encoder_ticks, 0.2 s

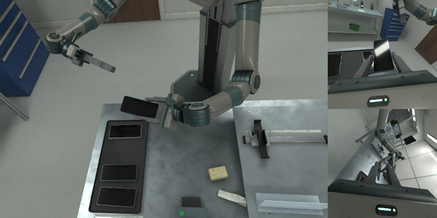R joints 64 9 -41 51 114 -94 45, 678 58 279, -40 87 -29, 40 45 80, 30. L joints 30 31 -2 86 -90 87 -37, 674 255 179, 28 -86 -44, -82 -45 35, 70. Torso joints 805. Camera 904 730 929, -31 -47 -83, -73 67 -10
2771,2149,1585,2624,3346,976,2556,30,2385,2395,2028,3030,1019,3033,1630,70,805

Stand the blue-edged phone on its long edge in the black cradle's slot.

2742,2128,1574,2669,3329,1022,2577,30,2347,2404,2078,3078,1153,3106,1690,60,806
